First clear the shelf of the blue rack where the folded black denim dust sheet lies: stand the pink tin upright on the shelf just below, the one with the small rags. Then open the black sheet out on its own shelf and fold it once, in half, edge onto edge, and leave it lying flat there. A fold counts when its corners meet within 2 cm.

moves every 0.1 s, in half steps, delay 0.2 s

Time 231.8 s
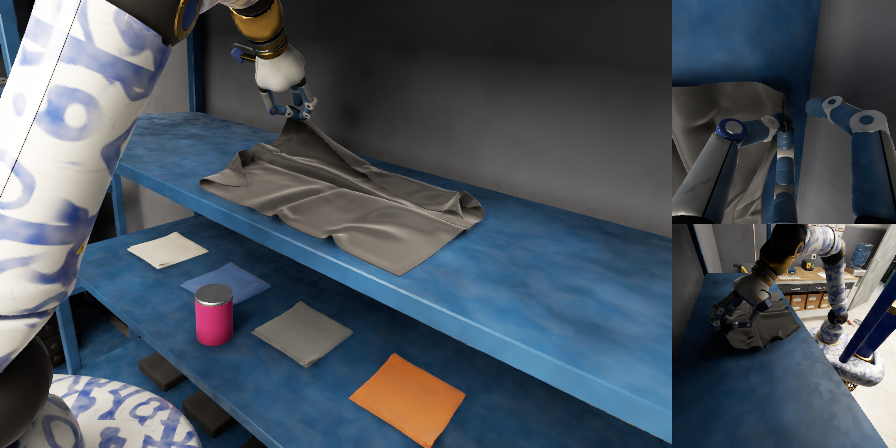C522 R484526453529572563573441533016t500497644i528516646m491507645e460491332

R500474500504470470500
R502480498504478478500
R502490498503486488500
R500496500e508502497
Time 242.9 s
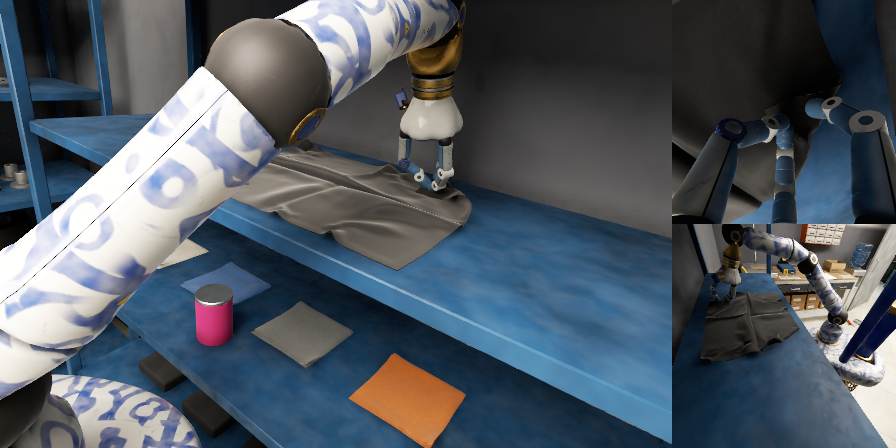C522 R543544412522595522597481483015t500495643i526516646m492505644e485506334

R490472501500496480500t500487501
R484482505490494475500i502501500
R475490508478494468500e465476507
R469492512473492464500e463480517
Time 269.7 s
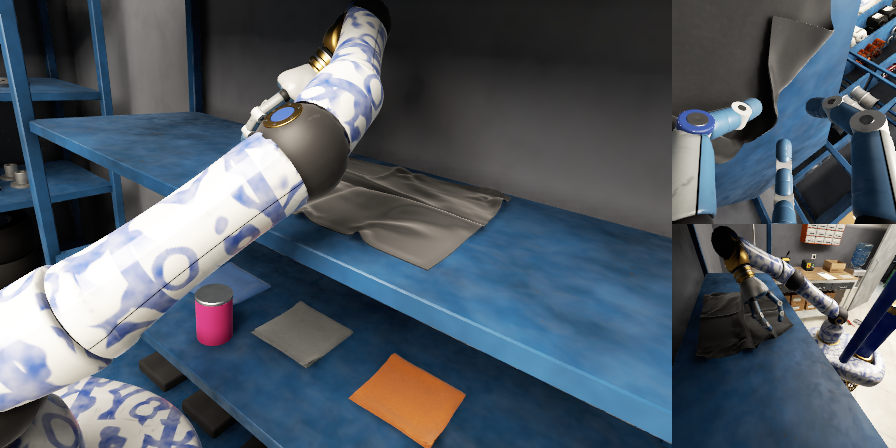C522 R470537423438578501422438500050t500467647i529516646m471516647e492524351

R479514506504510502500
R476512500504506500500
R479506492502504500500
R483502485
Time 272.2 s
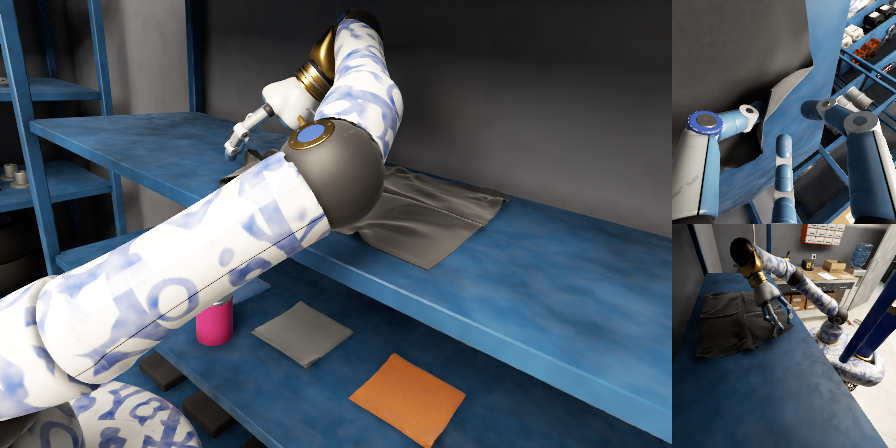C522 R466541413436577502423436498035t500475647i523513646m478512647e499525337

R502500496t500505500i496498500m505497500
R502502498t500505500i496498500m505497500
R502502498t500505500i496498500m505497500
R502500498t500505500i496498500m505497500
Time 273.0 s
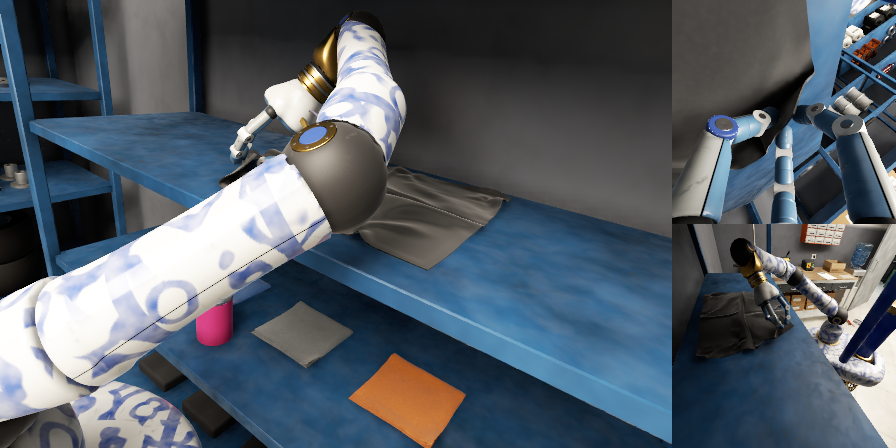C522 R467542412436577501423436498012t500487647i515509647m489506647e500525336

R502500498t500505500i496497500m504498500
Rt500506500i495497500m505497500
Rt500507499i495497500m506496499
Ri495497500m503498499
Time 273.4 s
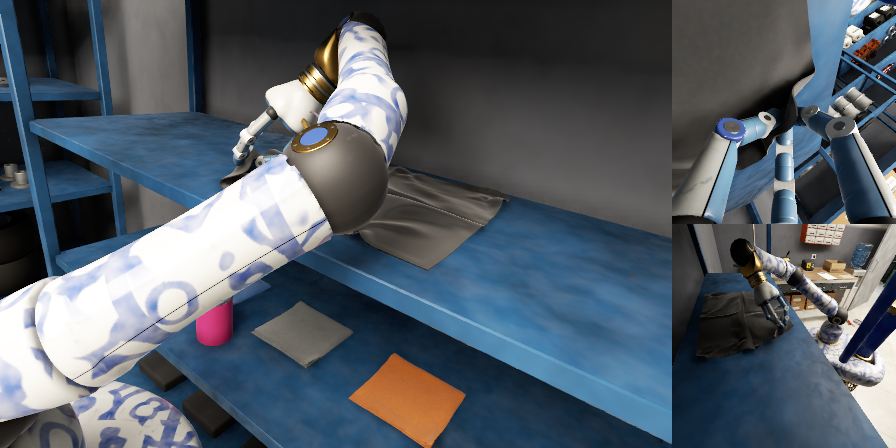C522 R467542412436577502423436498003t500491648i510506647m493505648e500525336

Rt500503498i494496499m503497498
Ri493496498
Rt500512494i488493493m514491492
Rt500525485i474485479m528483478
Rt500535475i463478462m538477461
Rt500537472i462477458m540475456
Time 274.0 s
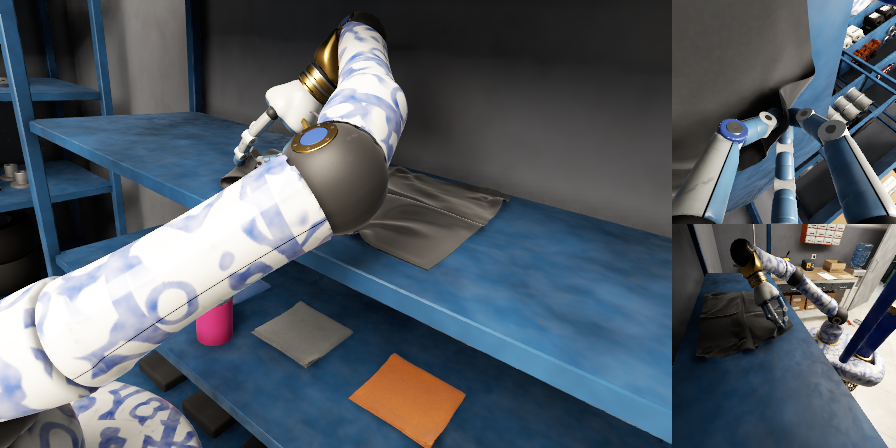C522 R467542412436577501423436498001t500491649i507505649m494505649e500525336

Ri463477460
Rt500535473m537474458
hold
hold
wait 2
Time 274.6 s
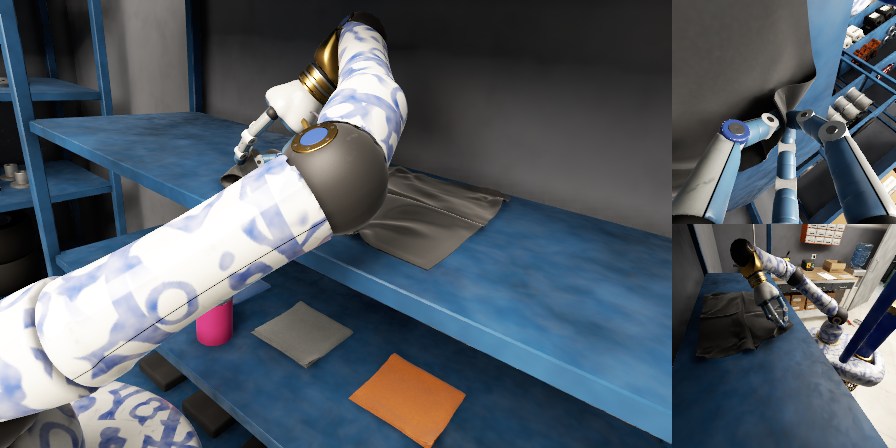C522 R467542412436577501423436498000t500493648i505505647m496506648e500525336

R496496502496506496500
R494490504493514491500
R490488503491518489500
R490488503489520489500
R492488503489520487500
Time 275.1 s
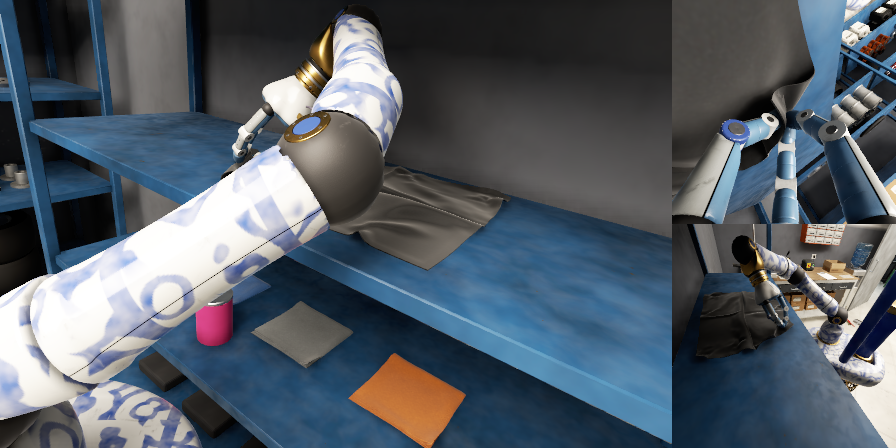C522 R466541413440580503420440507000t500493648i505505647m496506648e498522335

R492488503489520487500e482476501
R490492503489522487500
R488496503489526485500i463477460
R484498505487532481500
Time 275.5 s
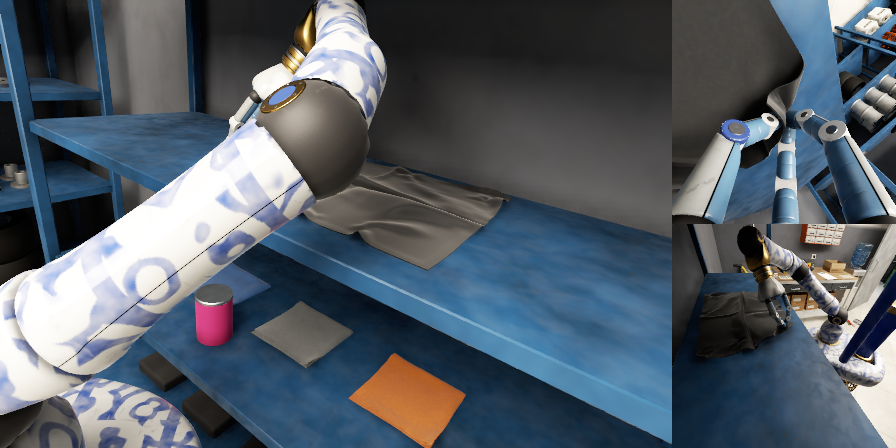C522 R464539413448585505418449524000t500493648i506505647m496506648e494516335

R480500504488538479500
R480502504488542479500
R482502503488542479500
R482502505486540477500
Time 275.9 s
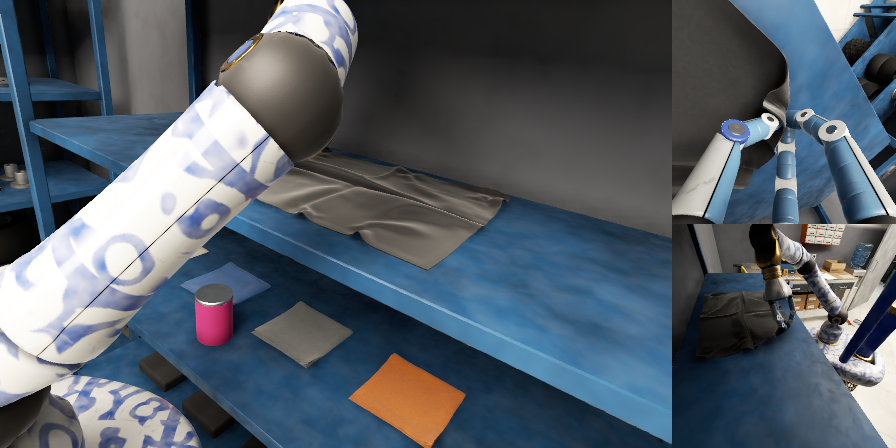C522 R461539415463592509421464550000t500493648i506505647m496506648e486507332

R479502506486540477500
R477504506486538475500
R478506504486536473500
R477510506484534469500
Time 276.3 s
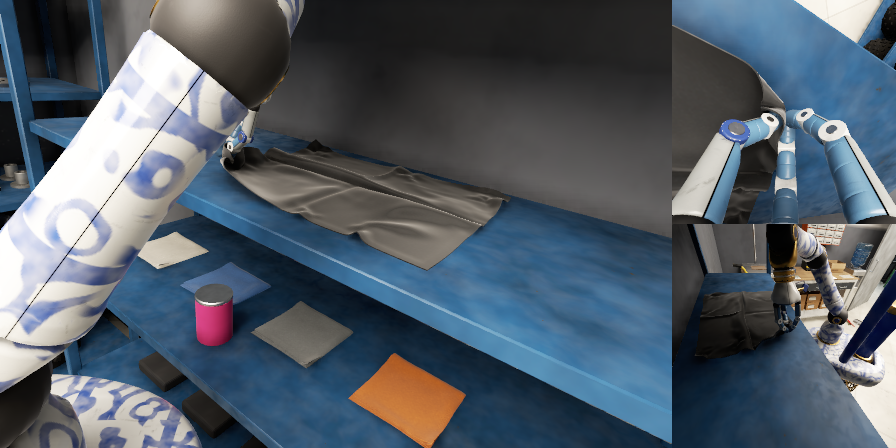C522 R457540415482598507435482574000t500493648i506505647m496506648e475498332

R477512508485530467500
R475512508483528465500e454492547
R475512508485528465500
R481512507486524471500
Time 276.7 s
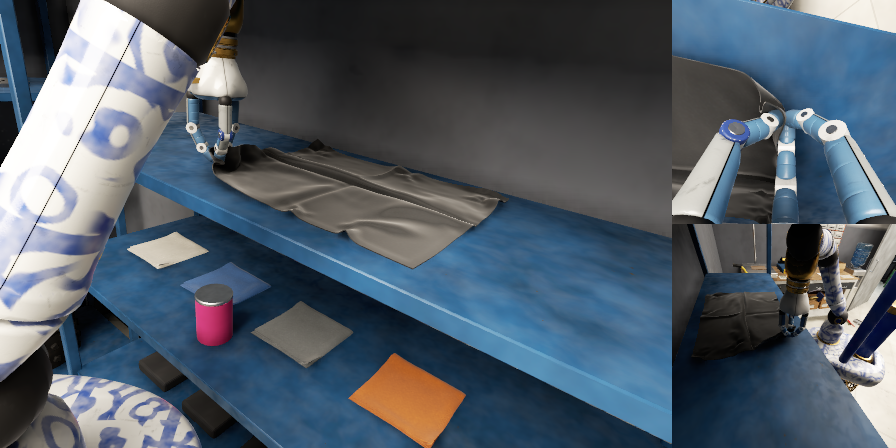C522 R453543417506600497452505588000t500493648i506505647m496506648e463494339

R486508505490516479500
R494504502495508490500
hold
hold
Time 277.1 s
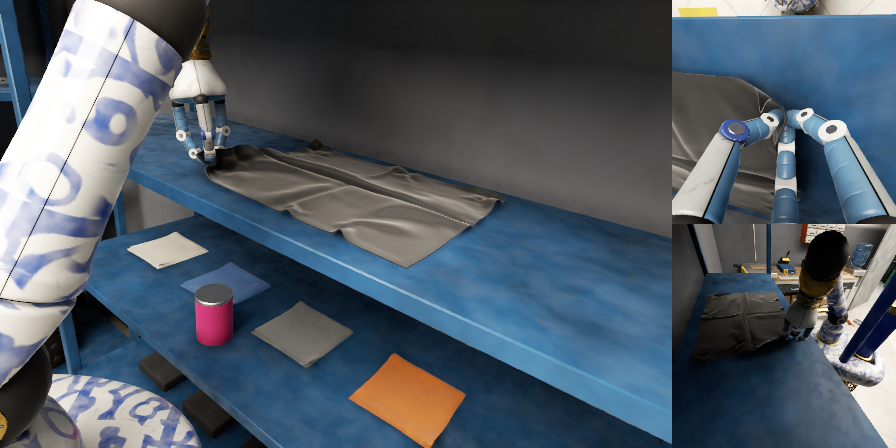C522 R451544418521597489466518592000t500493648i506505647m496506648e458495347

hold
Rt500535473i463478461
Rt500524482i473483474m527481472
Rt500500494i496497492m503495492
Rt500483499i514507499m484506499
Rt500481500i517509501m480508500
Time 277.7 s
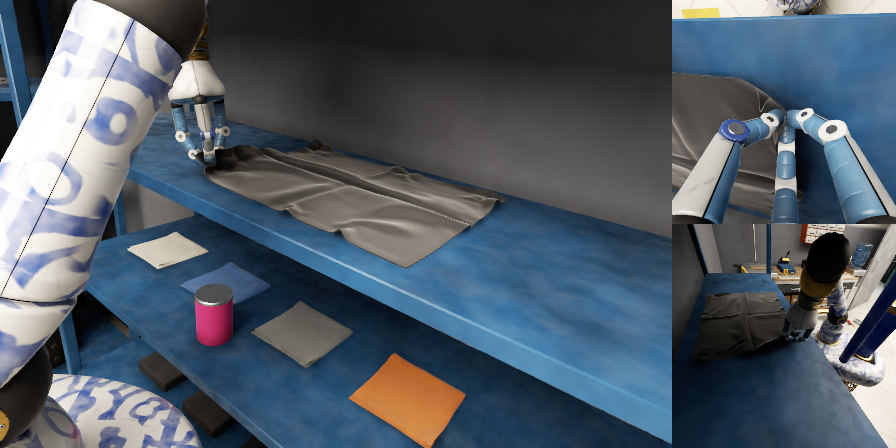C522 R451544417521597489466518592000t500492648i506505647m496506647e458495347

Rt500481501i518510503m479510502
Rt500493500i509505501m490505501
Rt500499500i503501500m497502500
Rt500501500i498499500m501499500
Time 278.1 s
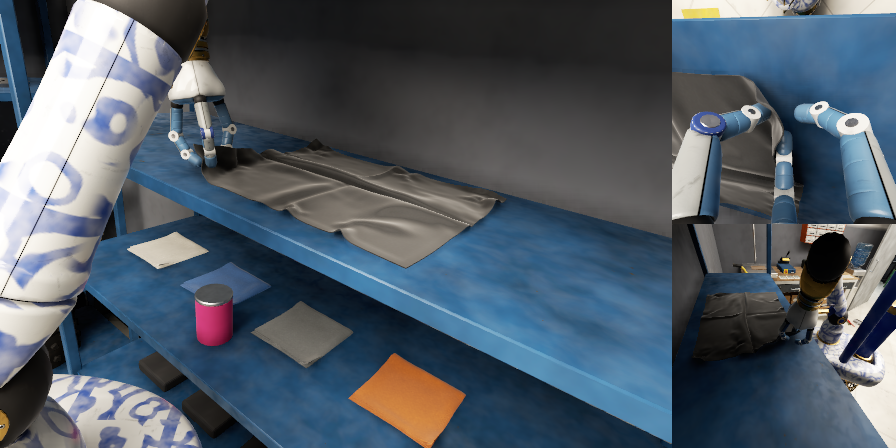C522 R451544417521597489466518592036t500473646i522513646m478513646e458495347

Rt500506498i491495497m508495497
Rt500511495i484491493m515491493
Rt500513495i484491492m516491492
Rt500506498i492495497m508495497
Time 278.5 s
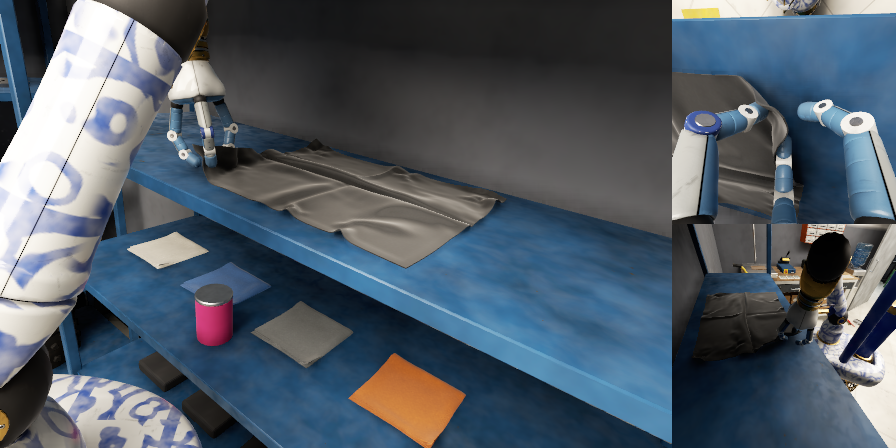C522 R451544417521597489466518592024t500478644i516509644m483509644e458495347

Rt500500502i500500502m500500502
Rt500497503i505503504m495503504
Rt500497503i505503504m495503504
hold
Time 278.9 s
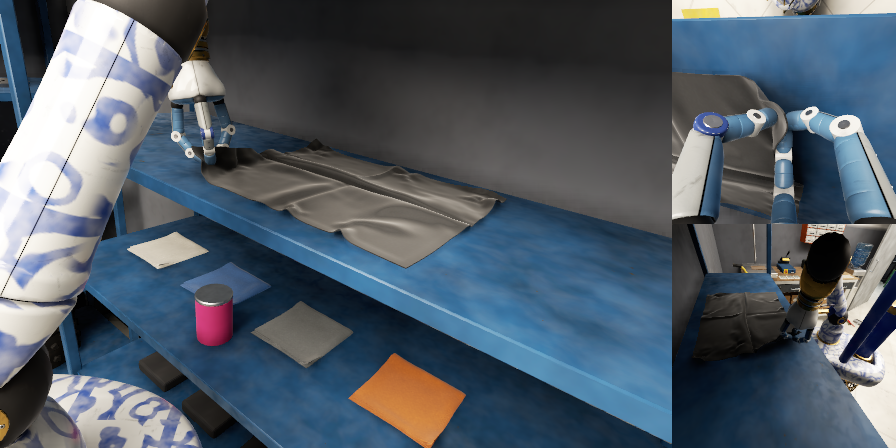C522 R451544417521597489466518592011t500483644i510505642m489506642e458495347

Ri502502502m497502502
R498498502502500502500t500499501i502501502
R495496508507500509500i502501501m498501501
R495494510511500513500m499501501
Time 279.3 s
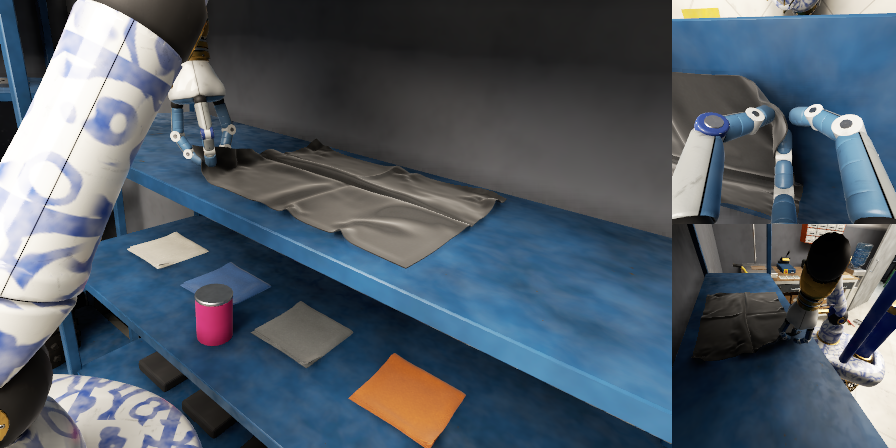C522 R451544417520597489466517592018t500481646i513508645m485508645e458495347

R495494512511500515500
R495494512511500517500
R495494512511500517500
R495494510513500513500
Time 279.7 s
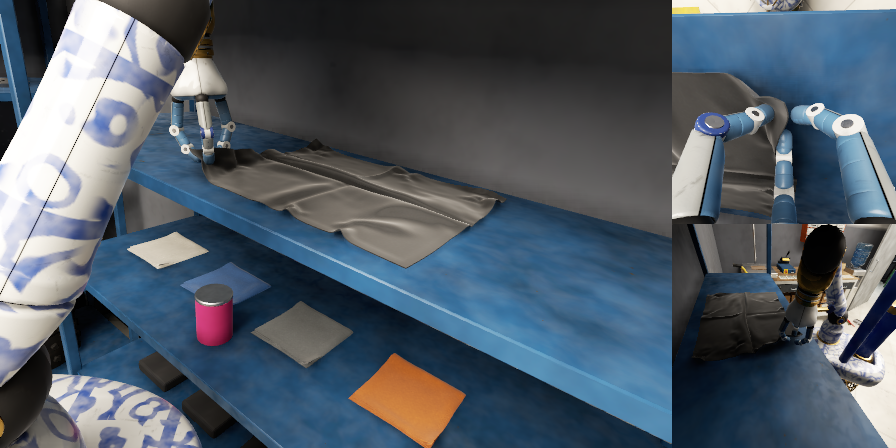C522 R449543420510599496464507593020t500480646i515508646m484509646e460495344

R495494508515500509500
R493496508511500509500
R489500511503500508500m499500500
R483508517496500506500
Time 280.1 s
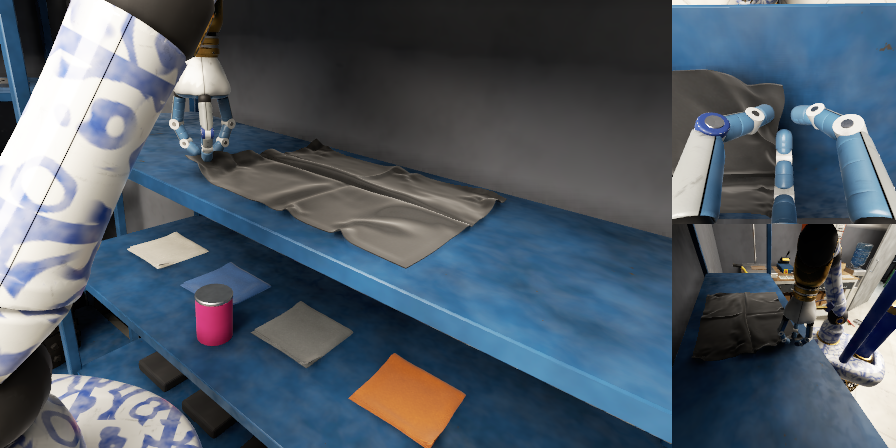C522 R448542422503600505464497593021t500480646i515508646m484509646e461494341

R475514518492500503500t500497501i505503501m496502501
R471514518494500500500t500494501i508505501m494504501
R469510518496500498500
R473502514504500498500t500496500
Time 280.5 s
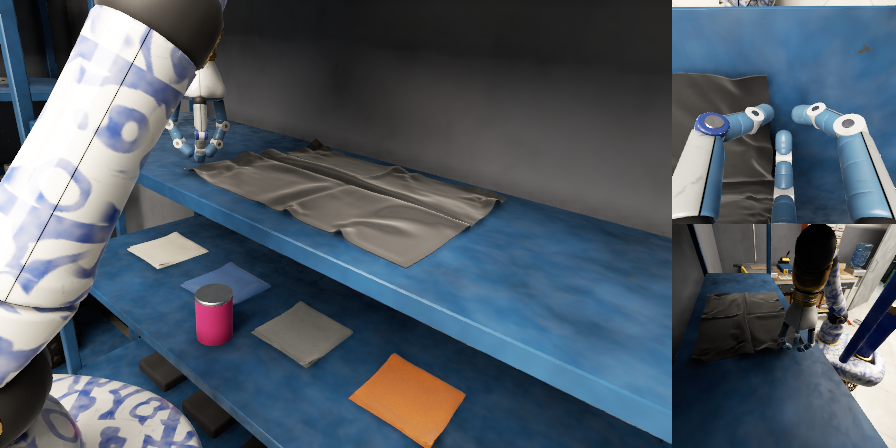C522 R443544426499600501464499593027t500478647i518510646m481511646e462497347

R483492511516504499500
R493480508530508500500e492474443
R498470506542510501500e485462415
R502470506544510499500e475460408
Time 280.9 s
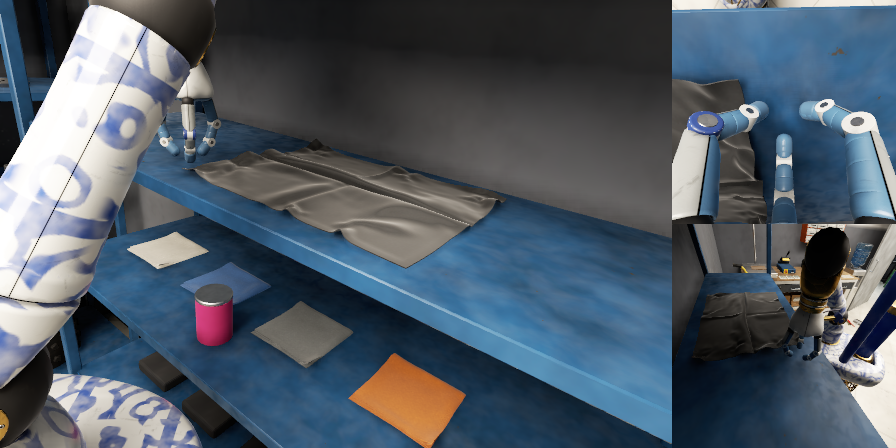C522 R439543429500599512467489594036t500474647i522513647m478513647e460495344

R502476504536508499500e470468421
R502486504524504500500
R502494502512502501500
hold
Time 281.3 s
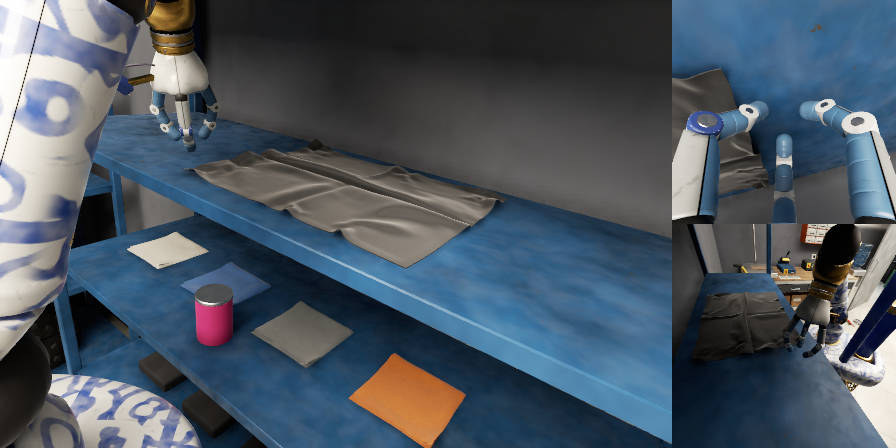C522 R439539431502593536472466590036t500474647i523513647m478513647e455488329

hold
hold
R517494515503500492500t500498500i502501500m498501500
R538490531505500484500
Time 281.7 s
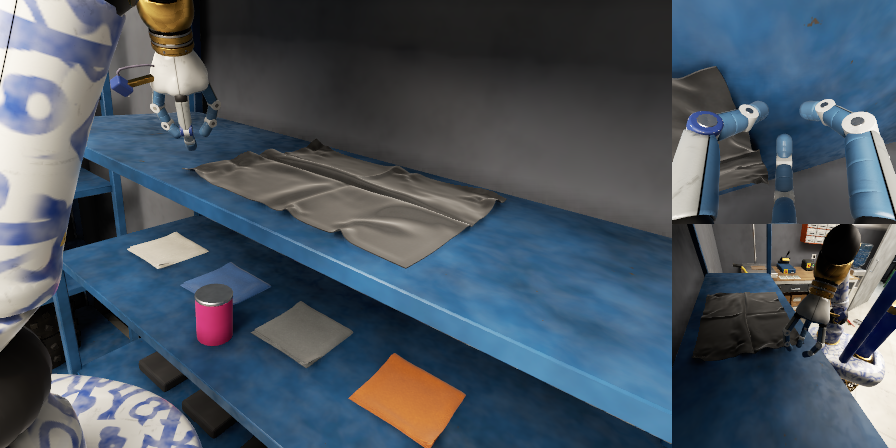C522 R439539431502593538472464589036t500474647i523513647m478513647e454488328

R554486548510500477500
R568482559512500471500
R575484564510502471500
R577488566506502470500
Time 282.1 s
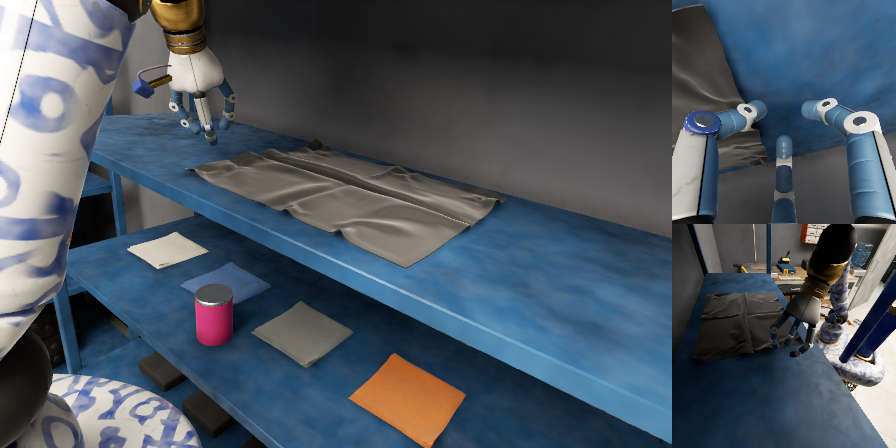C522 R450535440515589543466464587040t500472647i524514647m476514647e455489334

R579494566502504474500
R579498566500504476500
R579504566498504478500e520546576
R579506564496506480500
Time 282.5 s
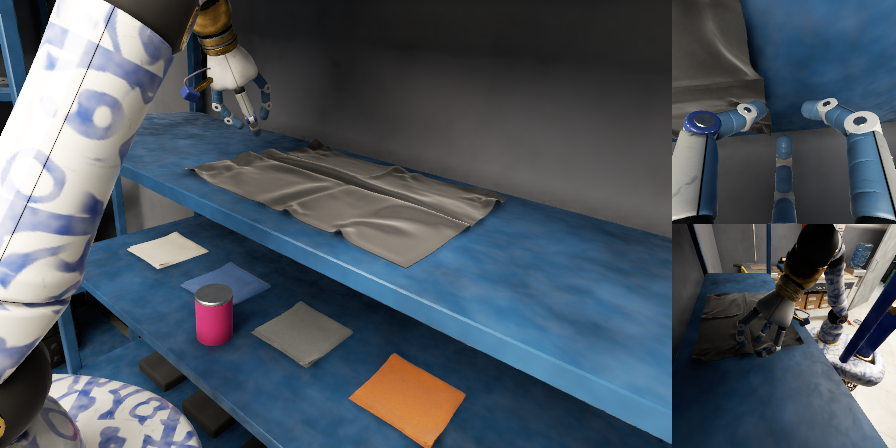C522 R467533454531584544462469587040t500472647i524514647m476514647e459496348

R581508565496506480500
R577506564496506480500
R564506553495506484500
R545506540497504488500
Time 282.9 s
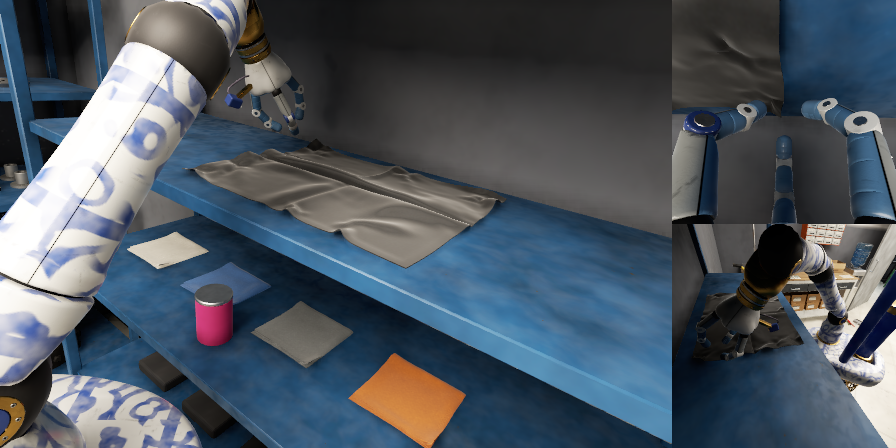C522 R483534468543581539461477589040t500472647i524514647m476514647e459508365

R525502520
R510498505500502494500
R502498500
hold
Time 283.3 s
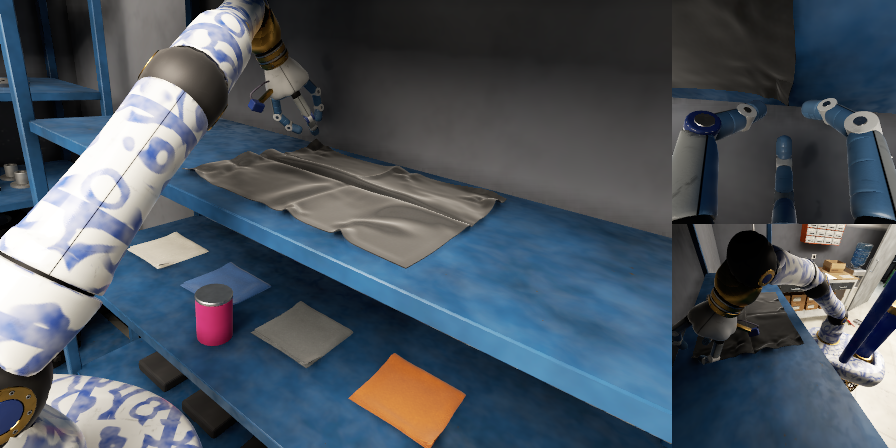C522 R490535473548579537462481590040t500472647i524514647m476514647e457514374

R502502502
R508510505498494498500
R511520509494490496500
R513526511494490496500
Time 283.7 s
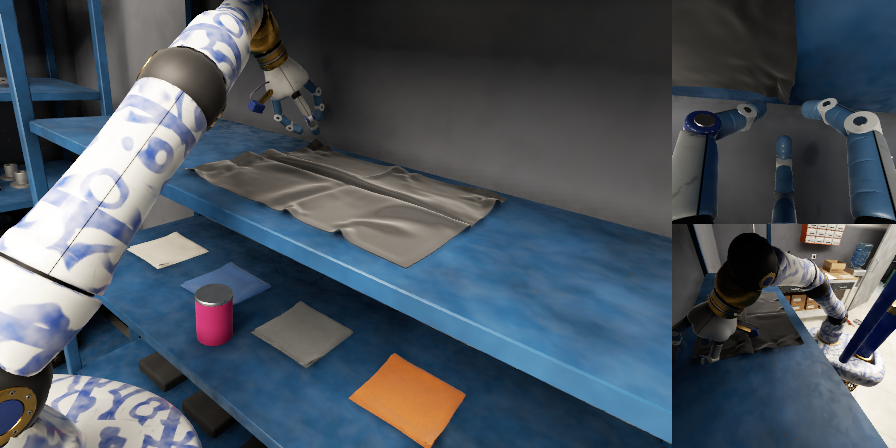C522 R490535473549579537461482590040t500472647i524514647m476514647e457515374

R511528513494490496500
R510526507
R504520500
R502512498500498500500
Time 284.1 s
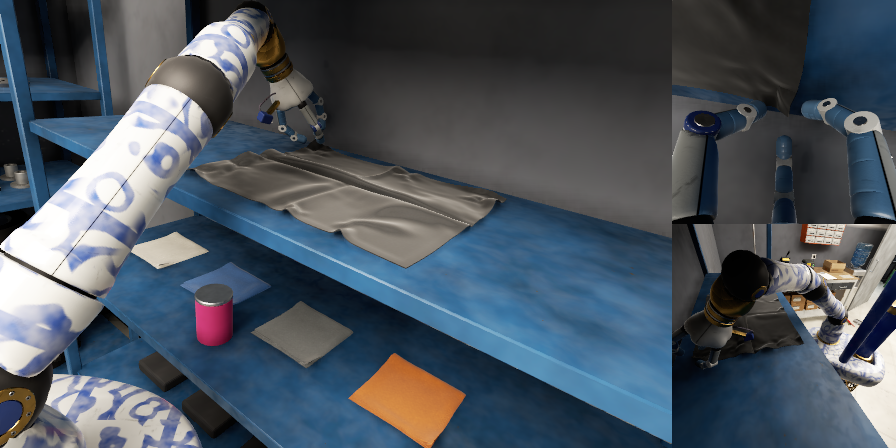C522 R492541476549579537455487588040t500472647i524514647m476514647e458517375

hold
R500500500
hold
Rt500503500i497498500m503498500
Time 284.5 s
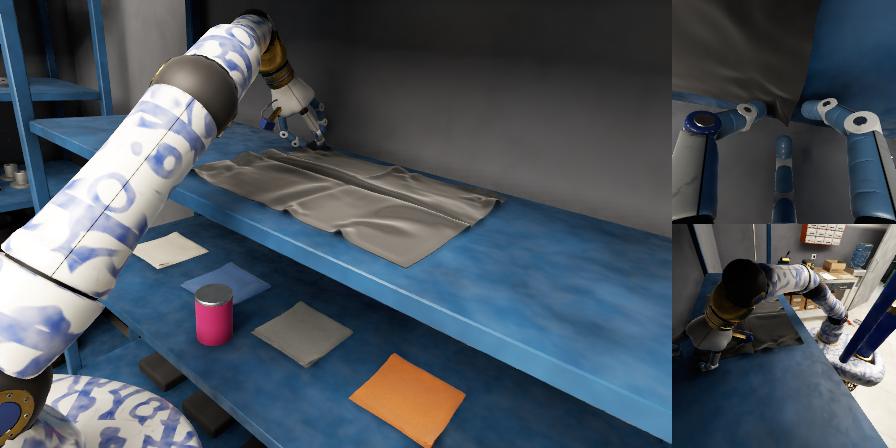C522 R493543476549579538454487588040t500472647i524514647m476514647e460516374

R502500498t500506500i495497500m505497500
R504500496
R506502494t500506500i495497500m505497500
R506502494t500506500i495497500m505497500
R506502494t500506500i495497500m505497500
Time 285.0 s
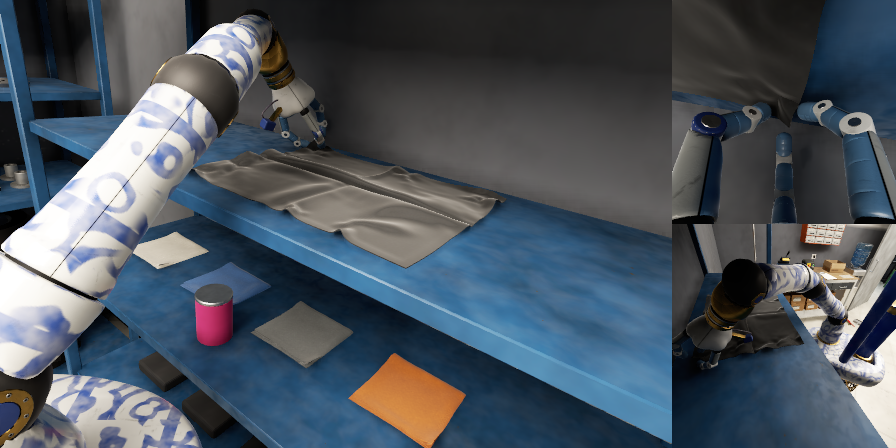C522 R494543475549579538454487588029t500478647i520511647m481511647e460516373

R506502494t500506500i495497500m505497500
Rt500506500i495497500m505497500
Rt500506500i495497500m505497500
R500500500t500506500i495497500m505497500
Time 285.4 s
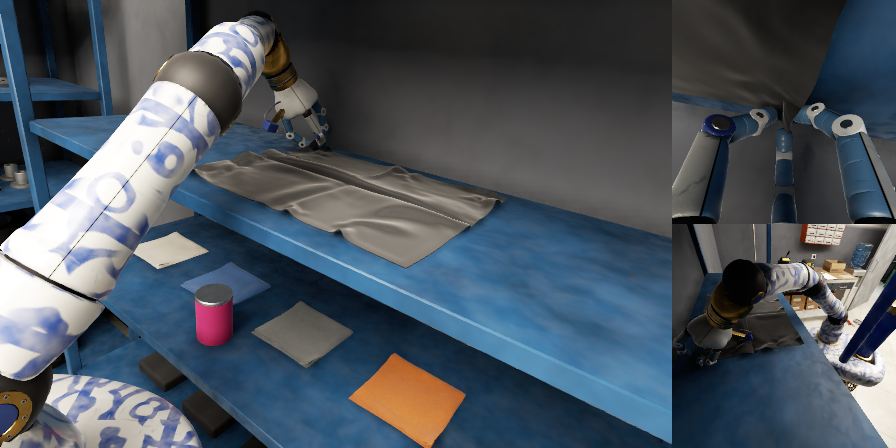C522 R495544474549579538454487588015t500486647i514508647m486508647e461515372

Rt500506500i495497500m505497500
Rt500506499i495497499m505497499
Rt500506499i495497499m506497499
Rt500506499i494496499m506496499
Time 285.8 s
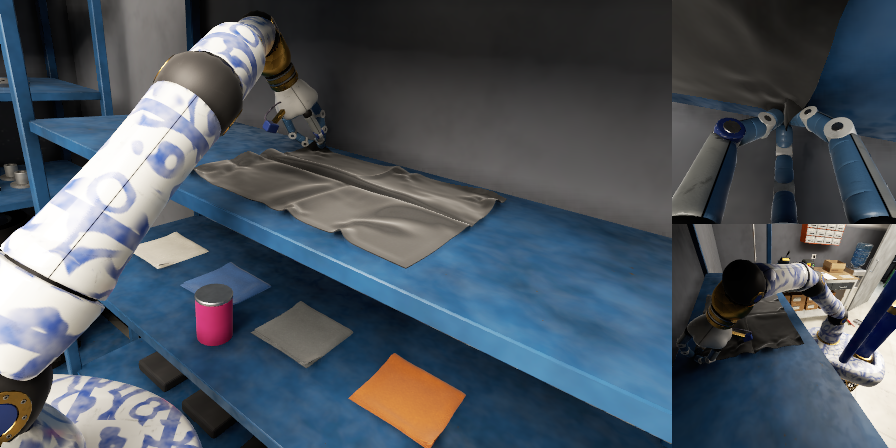C522 R495544474549579538454487588003t500492647i509506647m492505647e461515372

Rt500505499
Rt500502498i498498498m507495498
Rt500516491i481489487m519489487
Rt500528482i468481473m532481472
Rt500536473i460476458m540477456
R500498498500502500500
R498492498508510505500i460476459m538478458
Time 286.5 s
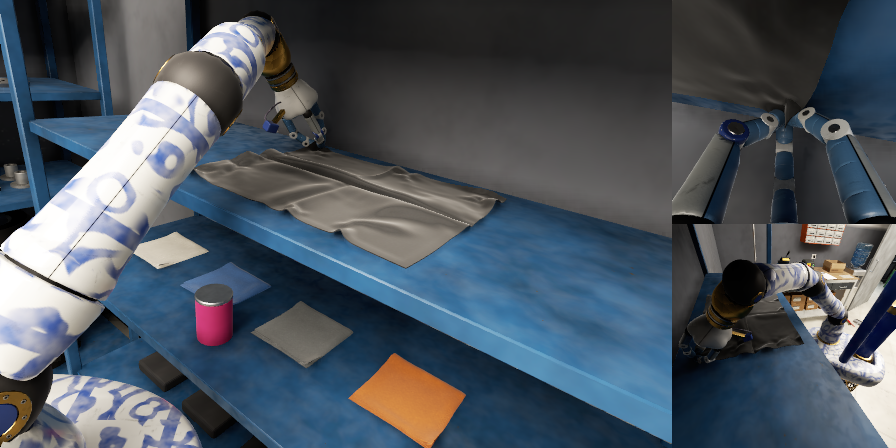C522 R495544474549579538454487588000t500494647i508506648m494504648e461515372

R496486498513518507500m538479459
R494480496517524509500
R492476493519526512500
R494476494521526512500
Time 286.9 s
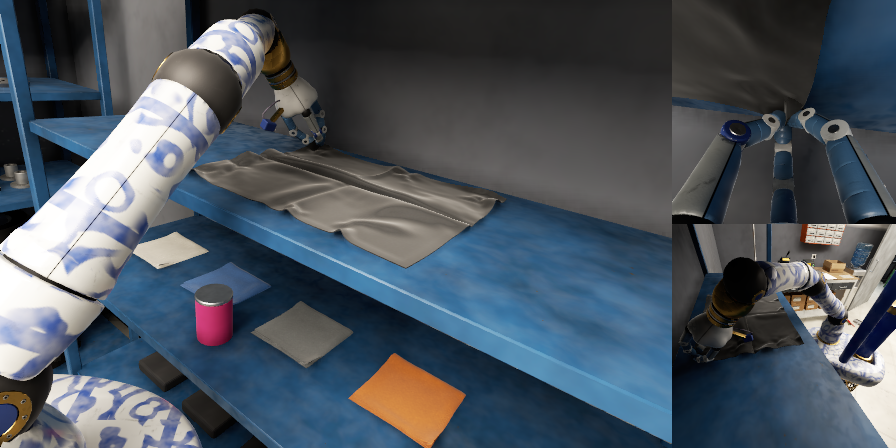C522 R494542474549578538462479590000t500495647i507506647m495502647e461514371

R496476494521526512500
R494478494521526512500e501492490
R492478493521528512500e501490490
R491474489525530512500e498480480
